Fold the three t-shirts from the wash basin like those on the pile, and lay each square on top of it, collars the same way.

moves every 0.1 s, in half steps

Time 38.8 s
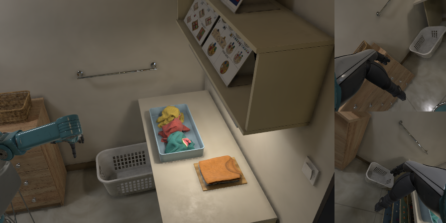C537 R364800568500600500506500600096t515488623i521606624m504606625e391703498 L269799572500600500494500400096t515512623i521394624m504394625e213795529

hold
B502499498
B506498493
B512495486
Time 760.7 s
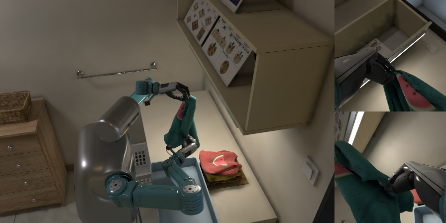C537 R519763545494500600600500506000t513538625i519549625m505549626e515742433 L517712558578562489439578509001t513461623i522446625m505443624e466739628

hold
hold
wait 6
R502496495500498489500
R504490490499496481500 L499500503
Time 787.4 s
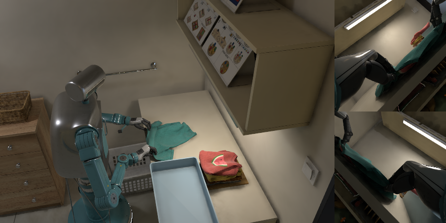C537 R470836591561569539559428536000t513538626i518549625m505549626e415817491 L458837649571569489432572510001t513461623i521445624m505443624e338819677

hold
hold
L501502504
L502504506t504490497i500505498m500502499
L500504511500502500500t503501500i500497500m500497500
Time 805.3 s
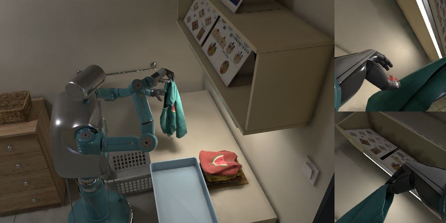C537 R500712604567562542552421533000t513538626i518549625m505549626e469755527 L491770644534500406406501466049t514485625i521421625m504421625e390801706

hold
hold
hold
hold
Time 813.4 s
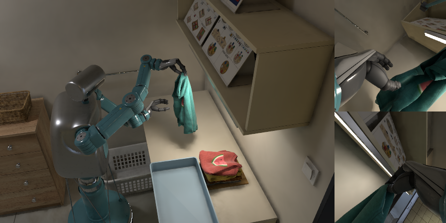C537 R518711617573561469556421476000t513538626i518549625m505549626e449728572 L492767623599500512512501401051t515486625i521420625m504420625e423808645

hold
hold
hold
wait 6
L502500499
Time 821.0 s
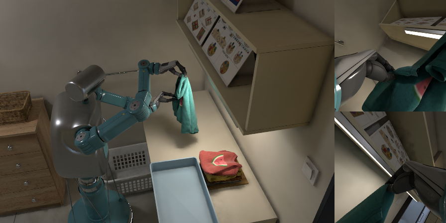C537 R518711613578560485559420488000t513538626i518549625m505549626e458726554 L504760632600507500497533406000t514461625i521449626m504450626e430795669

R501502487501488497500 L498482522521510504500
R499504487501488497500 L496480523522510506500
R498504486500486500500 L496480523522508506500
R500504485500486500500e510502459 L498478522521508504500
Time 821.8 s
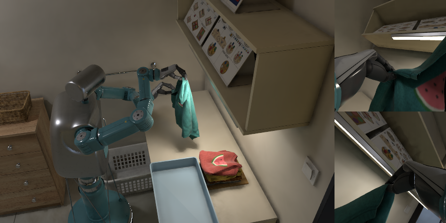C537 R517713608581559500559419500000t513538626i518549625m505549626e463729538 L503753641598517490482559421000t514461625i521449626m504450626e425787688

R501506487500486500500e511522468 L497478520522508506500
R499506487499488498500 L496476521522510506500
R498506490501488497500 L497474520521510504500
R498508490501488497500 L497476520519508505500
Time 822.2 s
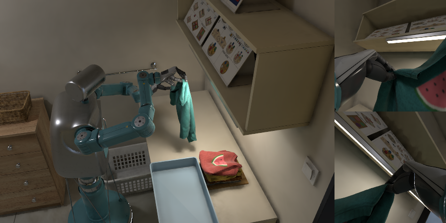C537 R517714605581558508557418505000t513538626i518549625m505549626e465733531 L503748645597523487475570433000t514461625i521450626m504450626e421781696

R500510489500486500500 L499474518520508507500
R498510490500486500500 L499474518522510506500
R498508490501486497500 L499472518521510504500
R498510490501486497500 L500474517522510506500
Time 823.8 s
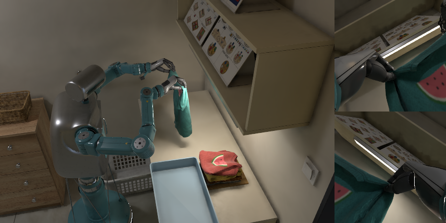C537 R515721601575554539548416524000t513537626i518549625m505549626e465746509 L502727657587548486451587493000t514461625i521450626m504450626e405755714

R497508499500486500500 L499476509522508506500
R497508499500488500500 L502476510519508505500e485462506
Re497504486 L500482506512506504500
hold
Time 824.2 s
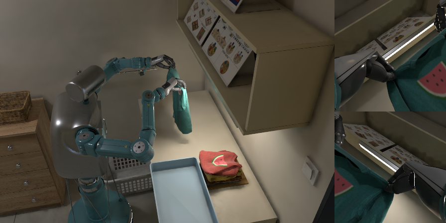C537 R515723601572554545546416528000t513537626i518549625m505549626e464748505 L502724659584552488448585506000t514461625i521450626m504450626e403748715

hold
hold
R500502500
hold
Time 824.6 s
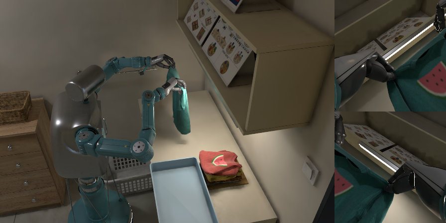C537 R515723601572553545546415528000t513537626i518549625m505549626e464747505 L502723659584553488448585507000t514461625i521450626m504450626e403747715

R514506503501498497500 L515506505501500497500
R538516508502498495500 L539516510500500496500
R554526511504500494500 L555524514500500494500
R558526509504500494500 L558526515499500492500
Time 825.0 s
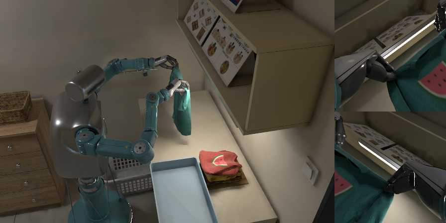C537 R521726603573551546543414527000t513537626i518549625m505549626e465751507 L509726660585551488450586507000t514461625i521450626m504450626e406750714

R554522506503500492500 L555524514499500492500
R554522506503500492500e504520516 L553522513500500494500
R558524509504500494500 L555522514500500494500
R558522511504500494500 L555522514499500492500
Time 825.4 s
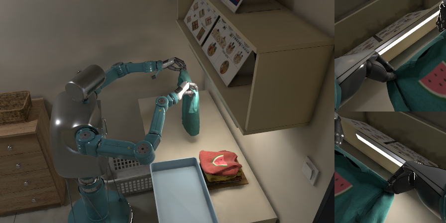C537 R533730604575546547539411525000t513537626i518549625m505549626e466756510 L521730663588546487454589507000t514461625i521450626m504450626e412755710

R558520511504500494500 L556520516499498492500
R561516512504500494500 L558516515500498494500
R561514512504500494500 L560512515498500494500
R561512512504500494500 L562510514498500494500
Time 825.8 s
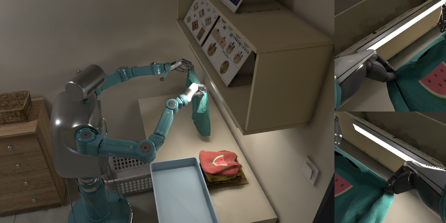C537 R544733607576543548536410523000t513537626i518549625m505549626e467760518 L532734666590543487458590506000t514461625i521450626m504450626e419760705

R564512513504500494500 L564512515500500494500
R565512512502500495500 L564512515500500494500
R565512511502500495500 L562512516500498494500
R562510509504502494500 L558512515500498494500
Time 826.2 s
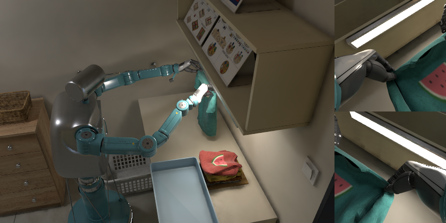C537 R559736610578538550532408521000t513537626i518549625m505549626e468762529 L547736669591538487462592505000t514461625i521450626m504450626e427762695

R559510508504502494500 L558510515500500494500
R557504507504502494500 L558508515500500494500
R544508508 L546506512
R522512506500500500500 L522506506499498498500
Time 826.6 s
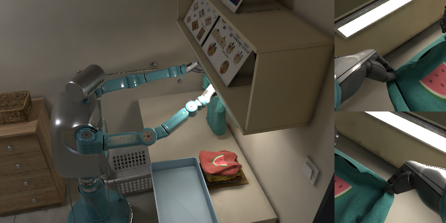C537 R570737611579534550529406518000t513537626i518549625m505549626e467761546 L557738671593535486466594505000t514461625i521450626m504450626e436760682

hold
hold
hold
L501500502
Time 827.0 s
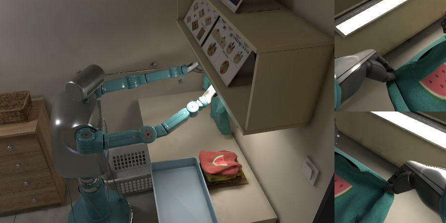C537 R571738612579535550529406519000t513537626i518549625m505549626e466760548 L559738672593534487466594505000t514461625i521450626m504450626e437760681

hold
hold
R501498497
hold
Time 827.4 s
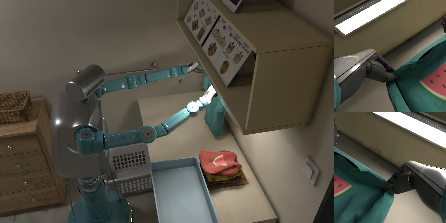C537 R571738612579535550529406519000t513537626i518549625m505549626e466760548 L559738672593534487466594505000t514461625i521450626m504450626e437760681

hold
hold
hold
hold
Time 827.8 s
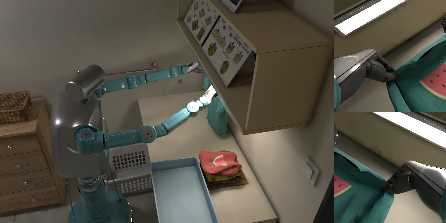C537 R571738612579535550529406519000t513537626i518549625m505549626e466760548 L559738672593534487466594505000t514461625i521450626m504450626e437760681

hold
hold
hold
hold
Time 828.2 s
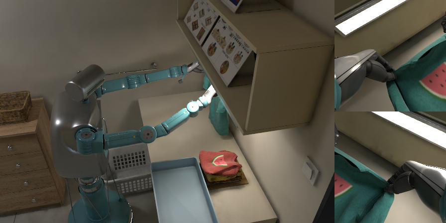C537 R571738612579535550529406519000t513537626i518549625m505549626e466760548 L559738672593534487466594505000t514461625i521450626m504450626e437760681

hold
hold
hold
hold
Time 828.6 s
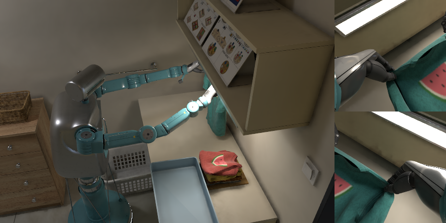C537 R571738612579535550529406519000t513537626i518549625m505549626e466760548 L559738672593534487466594505000t514461625i521450626m504450626e437760681

hold
hold
hold
hold
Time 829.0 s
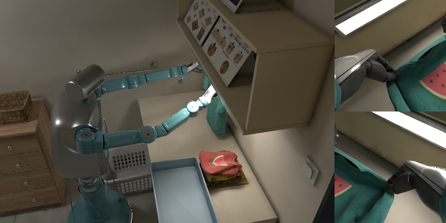C537 R571738612579535550529406519000t513537626i518549625m505549626e466760548 L559738672593534487466594505000t514461625i521450626m504450626e437760681

hold
hold
hold
hold
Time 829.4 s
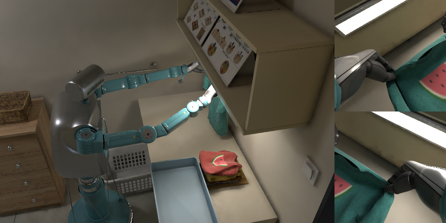C537 R571738612579535550529406519000t513537626i518549625m505549626e466760548 L559738672593534487466594505000t514461625i521450626m504450626e437760681

hold
hold
hold
hold
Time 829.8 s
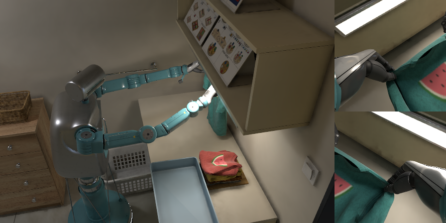C537 R571738612579535550529406519000t513537626i518549625m505549626e466760548 L559738672593534487466594505000t514461625i521450626m504450626e437760681

R497512499 L496514500501500502500
R495526498499500503500 L493526499
R490532497497500503500 L490534497501500504500
R484530498497500503500 L485532495500500504500
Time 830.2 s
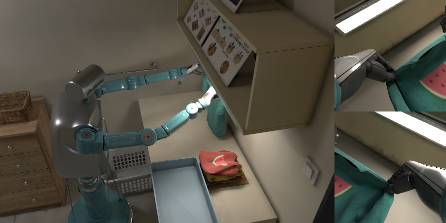C537 R571741612579536550530407519000t513537626i518549625m505549626e467764545 L558742672593535487465593505000t514461625i521450626m504450626e435763683

R474530495497500503500 L475530493500500504500
R467530494497500503500e506526439 L467528492500500504500
R459530490498498505500 L459530489502500506500
R455534490498498505500 L454534488502500506500
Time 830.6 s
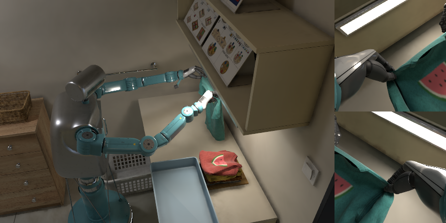C537 R565748611578539548533408521000t513537626i518549625m505549626e467770534 L552748670591539487462592505000t514461625i521450626m504450626e430771690

R453532491498498505500 L452532489501500504500
R453532491497500503500 L455530490500500504500e464524534
R455532490497500503500 L458532491500502504500
R458534491497500503500 L458534491500502506500
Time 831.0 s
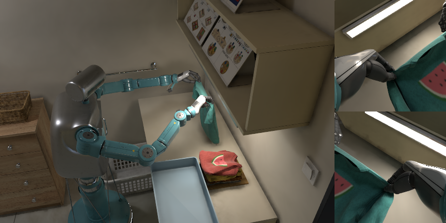C537 R554756608577542548536409523000t513537626i518549625m505549626e466775523 L542756668590542488458591506000t514461625i521450626m504450626e422777697

R458532491498500505500 L458536491
R458532491498500505500 L458536491501500504500
R457534489497498503500 L458536491502500506500
R459536489497498503500 L457534494
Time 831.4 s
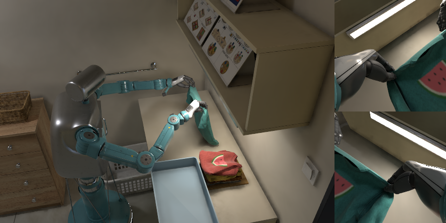C537 R545763606575546547539411524000t513537626i518549625m505549626e463780517 L533763666588545488455589507000t514461625i521450626m504450626e415782702

R459536489497500503500 L458536491500500504500
R459538490497500503500 L459538490500500504500
R462540492497500503500 L460540492501500504500
R462540492497500503500e484520476 L461540494501502504500
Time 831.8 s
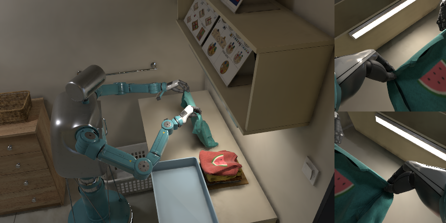C537 R537770604574548547540412526000t513537626i518549625m505549626e460786511 L525770664587548488453588506000t514461625i521450626m504450626e408788704

R462540492497500503500 L461540494500500504500
R462540492499500503500 L460538492500500504500
R461542490498500505500 L461540490501500504500
R459540490 L462540492501500504500
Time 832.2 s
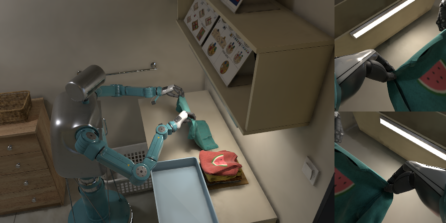C537 R528780602573551546543414527000t513537626i518549625m505549626e456791507 L515780662586551488450586507000t514461625i521450626m504450626e401793706

R460540492497500503500e482518481 L462542492500500504500
R463540493497500503500 L462542492500500504500
R463540493 L463542493501500504500
R462544492499500503500 L463542493501500504500
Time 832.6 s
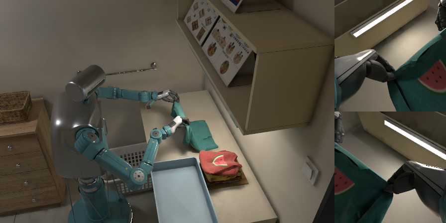C537 R520788601572553545545415529000t513537626i518549625m505549626e452796503 L507789661584553489448585507000t514461625i521450626m504450626e394798706

R461544490498500505500 L463542493501500504500
R461542490 L460542492501500504500e465512503
R461542490497500503500 L460542492500500504500
R459542490497500503500e478514483 L460542492500500504500
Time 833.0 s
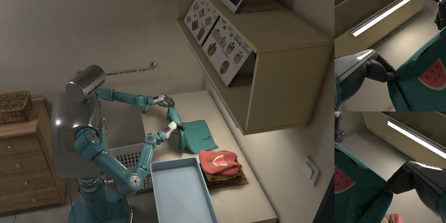C537 R512797599570556544547417530000t513537626i518549625m505549626e446801500 L499797659583555489445583508000t514461625i521450626m504450626e386801707

R459542490497500503500 L462542492501500504500
R461542490499500503500 L463542493501500504500
R459544490497500503500 L462542492500500504500
R462542492497500503500 L461540490500500504500
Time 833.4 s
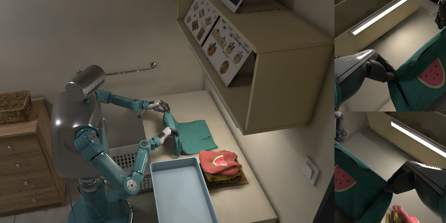C537 R504805597569557543549418531000t513537626i518549625m505549626e441804497 L492805658581557489443582508000t514461625i521450626m504450626e378805705

R462538492497500503500 L461538490501500504500
R463536493 L462536492501500504500
R463534493499500503500 L464536491501500504500
R463534493498500505500e480508489 L465536493500500504500
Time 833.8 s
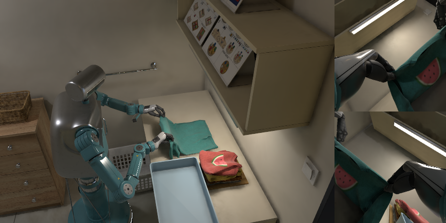C537 R495814595568560542550420532000t513537626i518549625m505549626e435808495 L483814655579560489441580508000t514461625i521450626m504450626e370808703

R463534493 L465536493500500504500
R463534493497500503500 L462534492501500504500
R463534493497500503500 L462534492501500504500e465504493
R465534493497500503500 L464534491500500504500
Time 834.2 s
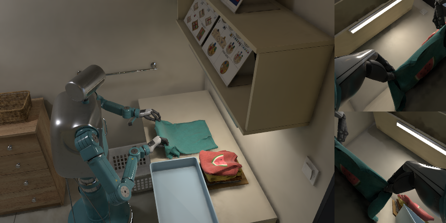C537 R487821594566562541553422533000t513537626i518549625m505549626e430810493 L475821654578562490439578509000t514461625i521450626m504450626e362810701

R466534490497500503500 L465534493500500504500
R464532491 L465534493501500504500
R464532491498500505500 L463532493501500504500
R465532493498500505500e484504492 L463532493500500506500
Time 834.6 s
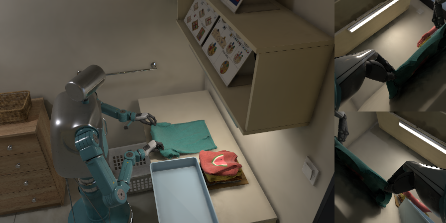C537 R481827592565564541554423534000t513537626i518549625m505549626e425812491 L469828652576564490437577509000t514461625i521450626m504450626e354811698

R465530493496500506500 L463528493500500506500
R465530493496500506500 L465528493500500506500
R464530491496500506500 L463528493500500506500
R467528492498500505500 L465526495502500506500
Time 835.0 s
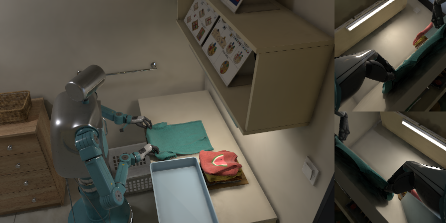C537 R472835590562568539558427536000t513537626i518549625m505549626e421813490 L460835650573568490433574509000t514461625i521450626m504450626e347811696

R479516496 L479516496501500504500e486492502
L493508499
R500502500498500501500
hold
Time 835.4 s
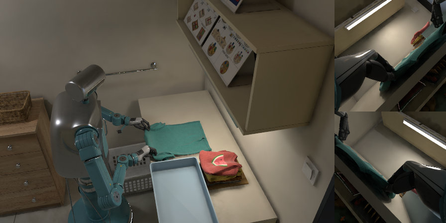C537 R470837590561569538559428537000t513537626i518549625m505549626e419814489 L457837650572569490432572509000t514461625i521450626m504450626e345810696

hold
R497500497t504523492 L496498501501500502500i498513494
R496500495t503519493i502491496m500496497 L494498500t503483494i499510496m500505497
R493498492499498503500t502507497i502501499m499504499 L490496502501502502500t502496498i500499499m500497499
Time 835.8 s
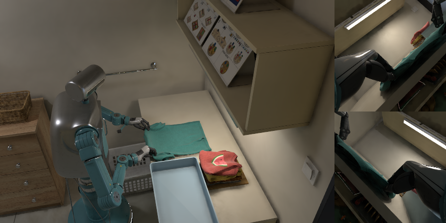C537 R469837590561569538559428537000t514537626i519549625m505549626e419814489 L456837650571570490431572510000t513461625i519449626m504450626e345809696

R489494489t502504499i502504501m499503500 L486496503501504504500t502498499i502499499
R487492488499496503500t501498499i500510500m500509500 L483494505t502505499i500493499m500492499
R485492489497496503500t501503499i501507500m500504501 L480494504500504504500t501502500i500497500m500496500
R485490489497496503500t501496499i501514499m500507500 L480490504t500507499i500492499m500492500
